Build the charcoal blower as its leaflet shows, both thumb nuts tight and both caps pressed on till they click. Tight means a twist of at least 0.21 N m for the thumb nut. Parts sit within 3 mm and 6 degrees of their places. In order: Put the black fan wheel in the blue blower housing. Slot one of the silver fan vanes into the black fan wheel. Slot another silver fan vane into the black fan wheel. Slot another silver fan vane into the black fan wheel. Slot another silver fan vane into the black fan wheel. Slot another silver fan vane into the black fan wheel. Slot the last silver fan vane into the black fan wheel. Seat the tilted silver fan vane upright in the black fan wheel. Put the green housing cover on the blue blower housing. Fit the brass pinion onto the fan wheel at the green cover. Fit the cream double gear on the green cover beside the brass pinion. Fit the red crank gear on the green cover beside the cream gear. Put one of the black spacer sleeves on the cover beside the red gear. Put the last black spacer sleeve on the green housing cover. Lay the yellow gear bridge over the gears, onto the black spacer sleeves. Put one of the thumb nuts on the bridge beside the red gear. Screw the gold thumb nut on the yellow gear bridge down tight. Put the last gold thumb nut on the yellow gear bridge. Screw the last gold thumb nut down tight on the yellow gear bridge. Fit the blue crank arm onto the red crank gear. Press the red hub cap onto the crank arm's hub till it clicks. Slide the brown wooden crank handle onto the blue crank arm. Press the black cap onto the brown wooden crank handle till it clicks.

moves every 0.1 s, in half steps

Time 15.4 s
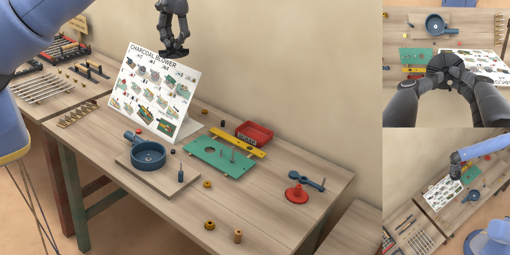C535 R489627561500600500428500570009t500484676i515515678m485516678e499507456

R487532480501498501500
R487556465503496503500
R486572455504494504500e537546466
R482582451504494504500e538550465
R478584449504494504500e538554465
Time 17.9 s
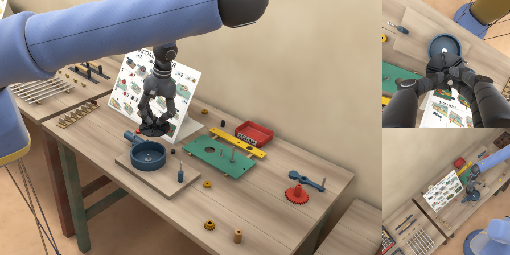C535 R475682521487599503405486528009t500484675i515515678m485517678e523549428

R483508467500466500500e502506485
R482508468500466500500e502504487
R484510471499466501500e503504492
R487514474499468501500
R488522475500476500500e508534488
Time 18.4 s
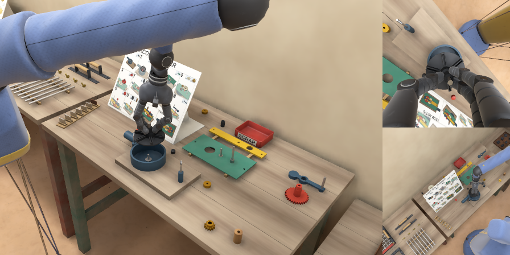C535 R472685513486599499401486501009t500484675i515515678m485517678e523550426

R488532478500486500500e515558481
R492540485500494500500e513556488
R495540494
R497534500
R496520501
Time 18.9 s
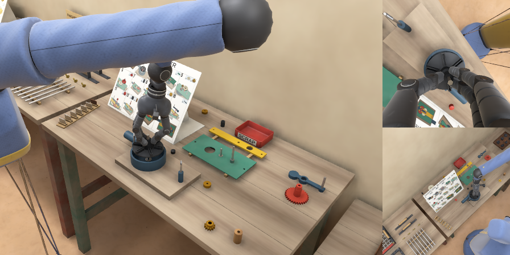C535 R471696510486599498401486494009t500485675i515515678m485517678e526561426

R496510501
hold
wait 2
R497500500
R497504500
R497508500
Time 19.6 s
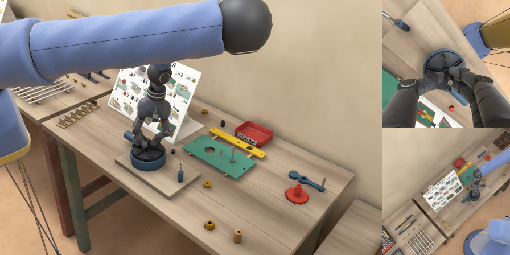C535 R471698510486599498401486494009t500485675i515515678m485517678e526562426

R499508501
R497508500
R497508500
R497510500
R497508500
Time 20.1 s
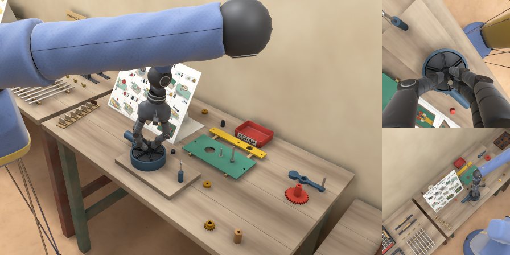C535 R471701510486599498401486494009t500485675i515515678m485517678e526564427

R497508500
R497508500
R497508500
R497508500
R497508500
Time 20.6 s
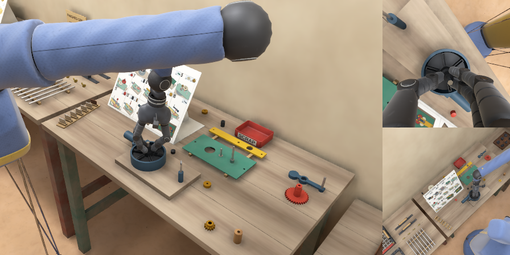C535 R471704510486599498401486494009t500485675i515515678m485517678e527567428

R497508500e500504503
R497508500
R496508501
R497510500
R497508500e503524492
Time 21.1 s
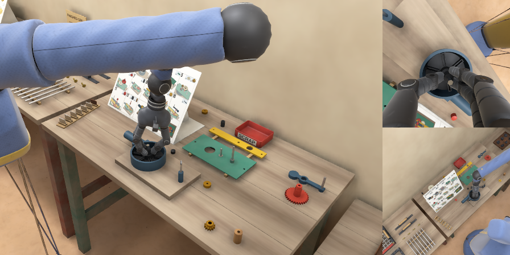C535 R471707510486599498401486494009t500485675i515515678m485517678e527568429

R497508500e503534486
R497508500e503536486
R499506499e502528487
R497498500t500510496i500491497e499494501
Re498488504
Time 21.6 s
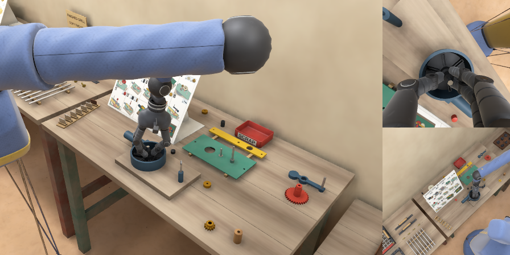C535 R471708510486599498401485494009t500485675i515515678m485517678e527572427

R496498501
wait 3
Rt500506498i500495498m500494498
Rt500501500i500499500m500499500
Rt500499500i500501500m500501500
Rt500497500i500503500m500503500
Rt500496500i500504500m500504500
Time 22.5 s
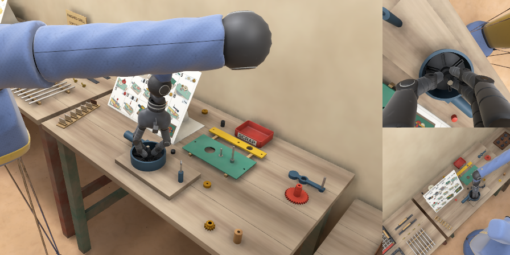C535 R471708510486599498401486494013t500482676i515517678m485519678e527571428

Rt500494500i500507500m500506500
Rt500494500i500508500m500506500
Rt500496501i500505500m500503500
Ri500502500
hold
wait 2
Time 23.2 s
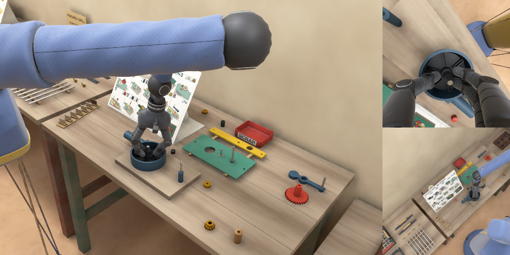C535 R471708510486599498401486494026t500475677i515524678m485524678e527571428

R497480500
R497458500
R499434501
R496420504
R487418512e490450498
